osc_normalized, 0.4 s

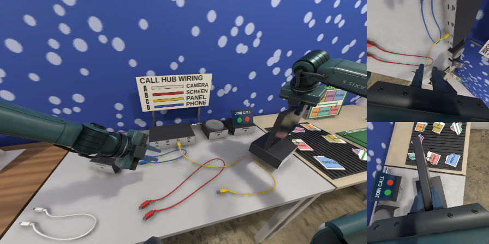R 466 -562 274, 18 -47 -87, -93 -36 1, 18. L 445 15 167, 29 -64 -71, 62 -44 65, 21. Base. Camera 119 -21 503, 83 -17 -53, -20 -98 0

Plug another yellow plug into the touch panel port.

[-0.104, -0.079, 0.003, 0.002, -0.001, 0.287, 0.99, 0.000, 0.000, 0.000, 0.000, 0.000, 0.000, 0.62, 0.000, 0.000, 0.000]
